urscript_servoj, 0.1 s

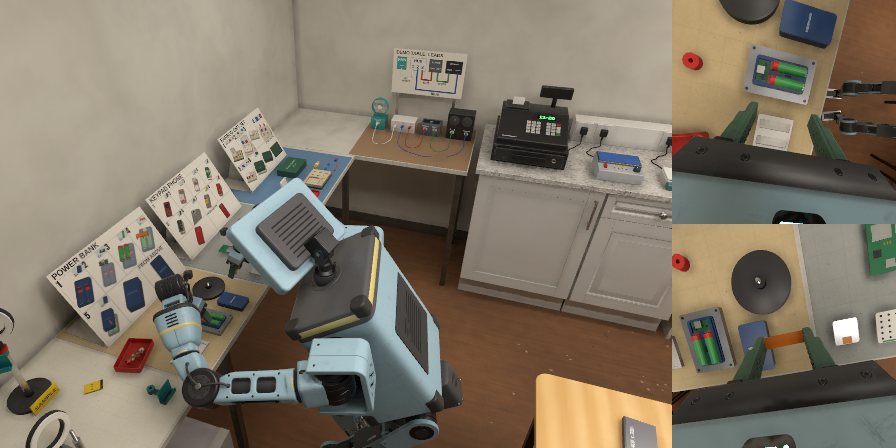R joints 119 53 -73 120 -104 99 74, 510 -253 952, 34 -7 -94, -18 -98 1, 51. L joints 112 12 -60 77 -92 97 -38, 559 -12 955, -7 -37 -93, -98 19 -1, 70. Torso joints 339. Camera -39 993 2084, 12 -81 -58, -99 -14 -1
servoj([2.0787, 0.9299, -1.2655, 2.0967, -1.8073, 1.7349, 1.2838]) # right
rq_move(136) # right
servoj([1.9553, 0.2071, -1.0539, 1.3521, -1.6092, 1.6900, -0.6553]) # left
rq_move(92) # left
set_torso([0.339])

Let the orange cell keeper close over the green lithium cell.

servoj([2.1007, 0.7942, -1.3100, 2.0512, -1.8285, 1.7442, 1.3745]) # right
rq_move(153) # right
servoj([1.9429, 0.3238, -1.0123, 1.3862, -1.5647, 1.7224, -0.7264]) # left
